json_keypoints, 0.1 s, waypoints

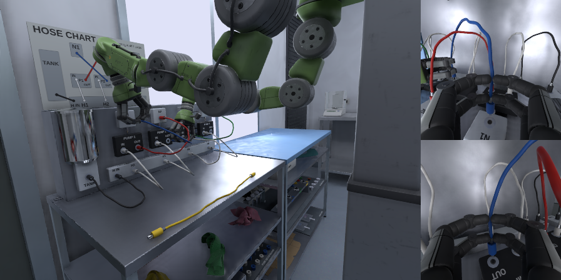R 598 -56 987, -4 37 -93, 0 93 37, 1, tips 19 -9 131, 18 8 131, -18 10 131, -18 -9 131. L 600 137 1099, -4 -31 -95, 1 95 -31, 1, tips 18 10 130, 18 -7 129, -18 -9 130, -18 9 130. Base. Camera -105 571 1163, 63 -75 -18, -77 -64 -5
{"right": {"points": [602.6, -101.1, 1098.6, 598.3, -65.9, 983.5, 598.3, -46.5, 991.3], "thumb": [18.6, -9.4, 130.6], "index": [18.4, 7.6, 130.7], "middle": [-18.4, 9.7, 130.6], "ring": [-18.4, -9.0, 130.7]}, "left": {"points": [604.8, 174.9, 1212.8, 599.6, 147.3, 1095.7, 599.4, 127.2, 1102.3], "thumb": [18.0, 10.2, 129.8], "index": [18.4, -7.0, 129.2], "middle": [-18.4, -8.9, 130.3], "ring": [-18.4, 9.3, 129.9]}, "base": [0.0, 0.0, 0.000]}

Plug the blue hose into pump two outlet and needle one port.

{"right": {"points": [605.9, -95.9, 1093.5, 602.8, -60.2, 978.5, 602.9, -41.7, 986.0], "thumb": [18.6, -3.8, 127.4], "index": [18.4, -2.4, 125.0], "middle": [-18.4, 0.4, 125.4], "ring": [-18.4, 0.8, 125.8]}, "left": {"points": [609.5, 172.4, 1207.5, 605.6, 144.5, 1090.4, 605.5, 125.4, 1096.7], "thumb": [18.9, 5.5, 127.2], "index": [18.4, -0.9, 125.7], "middle": [-18.4, 0.2, 125.2], "ring": [-18.4, 1.2, 125.3]}, "base": [0.7, 0.0, 0.000]}
